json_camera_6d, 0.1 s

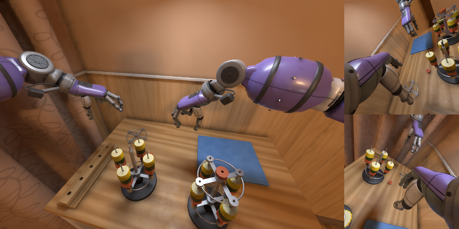R 55 40 458, 0 82 57, -94 -19 29, 49, tips 15 14 125, 24 78 125, 6 79 125, -10 40 66. L -260 -9 492, 10 74 67, -92 33 -23, 96, tips 15 9 124, 24 -103 125, 6 -104 125, -10 -40 66. Base. Camera 533, 0 -82 -57
{"right": {"position": [0.055, 0.040, 0.458], "rotation": [-0.347, 0.535, -0.770, -0.938, -0.194, 0.288], "gripper": 0.049, "thumb": [0.015, 0.014, 0.125], "index": [0.024, 0.078, 0.125], "middle": [0.006, 0.079, 0.125], "ring": [-0.010, 0.040, 0.066]}, "left": {"position": [-0.260, -0.009, 0.492], "rotation": [0.384, 0.591, -0.709, -0.918, 0.326, -0.226], "gripper": 0.096, "thumb": [0.015, 0.009, 0.124], "index": [0.024, -0.103, 0.125], "middle": [0.006, -0.104, 0.125], "ring": [-0.010, -0.040, 0.066]}, "base": [0.000, 0.000, 0.000]}

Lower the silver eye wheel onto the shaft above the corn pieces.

{"right": {"position": [0.055, 0.040, 0.459], "rotation": [-0.347, 0.535, -0.770, -0.938, -0.194, 0.288], "gripper": 0.049, "thumb": [0.015, 0.015, 0.125], "index": [0.024, 0.078, 0.125], "middle": [0.006, 0.079, 0.125], "ring": [-0.010, 0.040, 0.066]}, "left": {"position": [-0.259, -0.009, 0.498], "rotation": [0.433, 0.572, -0.696, -0.897, 0.351, -0.270], "gripper": 0.074, "thumb": [0.015, -0.005, 0.124], "index": [0.023, -0.093, 0.125], "middle": [0.006, -0.092, 0.125], "ring": [-0.010, -0.040, 0.066]}, "base": [0.000, 0.000, 0.000]}
